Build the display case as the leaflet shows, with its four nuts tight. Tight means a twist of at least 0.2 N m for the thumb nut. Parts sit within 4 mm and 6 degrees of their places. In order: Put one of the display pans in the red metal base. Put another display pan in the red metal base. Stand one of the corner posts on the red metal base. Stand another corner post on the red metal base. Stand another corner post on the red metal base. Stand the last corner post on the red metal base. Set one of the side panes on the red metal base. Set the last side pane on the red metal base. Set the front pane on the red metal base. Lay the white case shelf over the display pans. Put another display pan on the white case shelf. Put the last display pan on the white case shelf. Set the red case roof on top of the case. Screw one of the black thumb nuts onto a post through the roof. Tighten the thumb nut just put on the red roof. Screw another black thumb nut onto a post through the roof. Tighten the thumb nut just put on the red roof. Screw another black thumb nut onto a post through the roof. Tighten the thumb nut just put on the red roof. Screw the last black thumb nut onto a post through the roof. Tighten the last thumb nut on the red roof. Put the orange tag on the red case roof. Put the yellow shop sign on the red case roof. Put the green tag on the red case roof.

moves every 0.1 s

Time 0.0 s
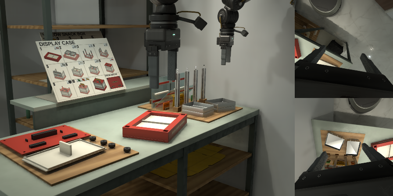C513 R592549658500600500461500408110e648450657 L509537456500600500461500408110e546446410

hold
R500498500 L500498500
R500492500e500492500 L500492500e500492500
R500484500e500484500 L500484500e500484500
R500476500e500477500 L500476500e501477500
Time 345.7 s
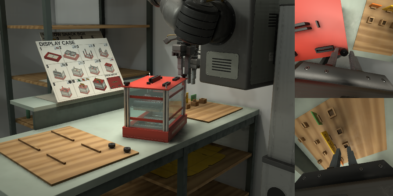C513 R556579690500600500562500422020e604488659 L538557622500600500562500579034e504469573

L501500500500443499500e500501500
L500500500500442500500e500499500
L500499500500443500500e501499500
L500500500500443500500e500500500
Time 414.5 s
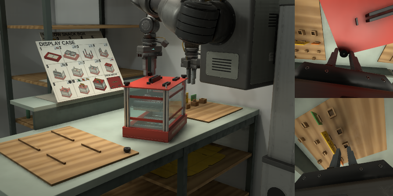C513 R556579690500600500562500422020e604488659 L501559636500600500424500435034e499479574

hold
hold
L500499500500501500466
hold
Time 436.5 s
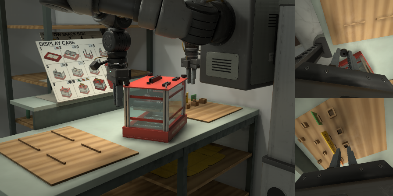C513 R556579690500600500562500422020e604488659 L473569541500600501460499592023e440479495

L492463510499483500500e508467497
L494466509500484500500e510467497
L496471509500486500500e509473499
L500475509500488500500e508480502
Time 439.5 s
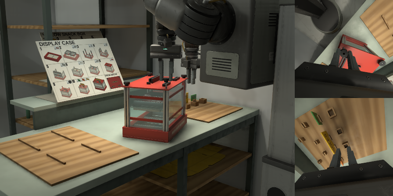C513 R556579690500600500562500422020e604488659 L516553563500600501403500522023e467455540

L501505501
L501504501
hold
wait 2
L500501500
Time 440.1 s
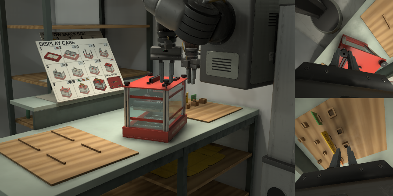C513 R556579690500600500562500422020e604488659 L517555563500600501403500522023e467456541

L499501500
hold
L500500499
L501502499e503498501
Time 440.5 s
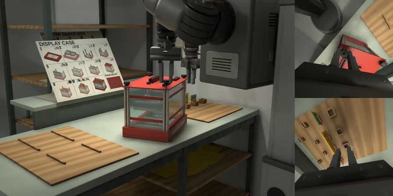C513 R556579690500600500562500422020e604488659 L516555563500600501403500522023e467456541

L501503499
L500504500
L500503501
L500504501
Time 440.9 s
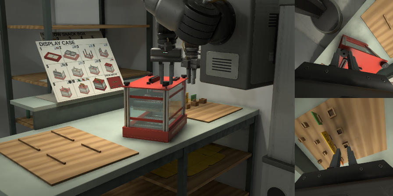C513 R556579690500600500562500422020e604488659 L517556563500600501403500522023e467456542

L500504501
L500504500
L500504500
L501504500
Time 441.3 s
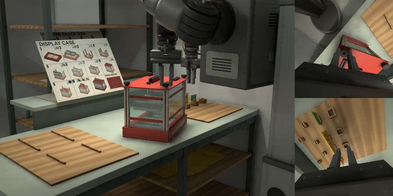C513 R556579690500600500562500422020e604488659 L516558563500600501403500522023e467458543

L501503500
hold
hold
L500503500500510500500
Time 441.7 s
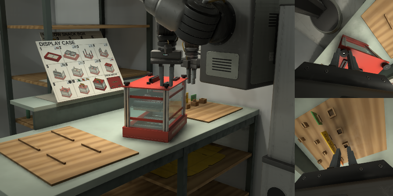C513 R556579690500600500562500422020e604488659 L517558563500600501403500522023e467458543

L500503500500523500500
L500503501500538500500
L500503501499549500500
L500503500500555500500e499504502
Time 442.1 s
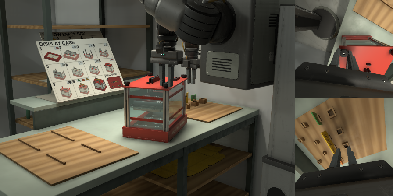C513 R556579690500600500562500422020e604488659 L517558563500600500422500563023e466460543

L500503500500557500500e499503501
L500503500500557500500e499504501
L499504500500557500500e498506502
L499503500500557500500e498506502
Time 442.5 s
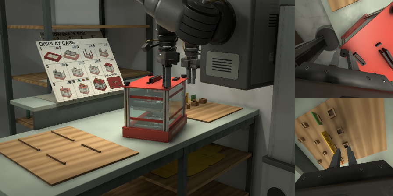C513 R556579690500600500562500422020e604488659 L517558563500600500478500597023e466460543

L499503500500557500500e498506502
L499503500500557500500e498506501
L499503500501557500500
L499502500501557500500
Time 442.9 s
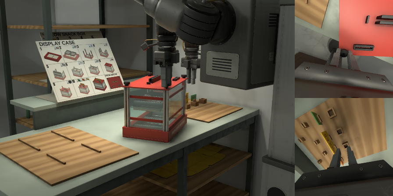C513 R556579690500600500562500422020e604488659 L516558563500600500560500580023e465462543

L500502500500557500500
L500502500500557500500e500504502
L500502500500557500500e500503501
L500502500501556500500e499503501
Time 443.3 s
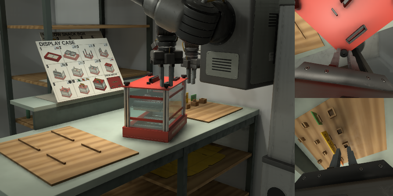C513 R556579690500600500562500422020e604488659 L516558563500600500599500516023e465463544

L500502500500556500500e498505501
L500502500500557500500e498505501
L500501500500557500500e498505501
L499501500500557500500e498505501
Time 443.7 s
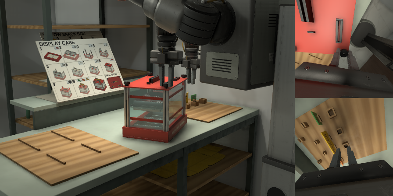C513 R556579690500600500562500422020e604488659 L516559563500600500582500443023e464464544

L499501500500557500500e498505501
L500501500501556500500e499504501
L500501500501556500500e499504501
L500501500500557500500e499504501
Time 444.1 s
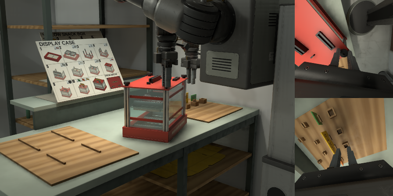C513 R556579690500600500562500422020e604488659 L516559563500600500519500402023e463466544

L500501500500557500500e499504500
L500501500500556500500e503493499
L500501500500557500500e505490500
L500501500500556501500e503495501
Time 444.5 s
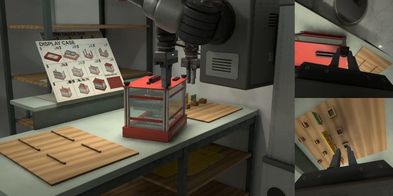C513 R556579690500600500562500422020e604488659 L516559563500600500445500416023e464464544

L500501500501554500500e500502501
L500502500500545500500e499503501
L500502500500534500515
L500502499500519500511
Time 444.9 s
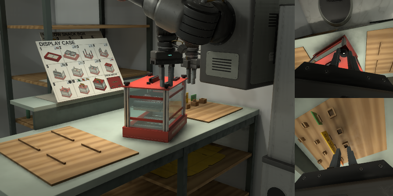C513 R556579690500600500562500422020e604488659 L516559563500600500407500464023e464464544

L500502499500508500500
L500501500
hold
hold
hold
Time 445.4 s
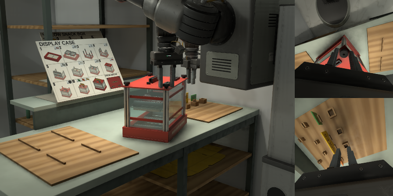C513 R556579690500600500562500422020e604488659 L517559563500600500404500471034e464465544

L500495500500492500500
L500492500500484500500
L500493500500477500500
L500497499500472500500
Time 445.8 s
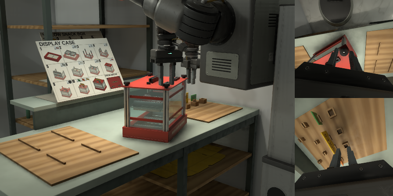C513 R556579690500600500562500422020e604488659 L517557563500600500411500454034e464463543

L500499499500461500500e501496499
L500500500500450500500e502495499
L500500500500444500500e502495500
L500500500500442500500e502497500
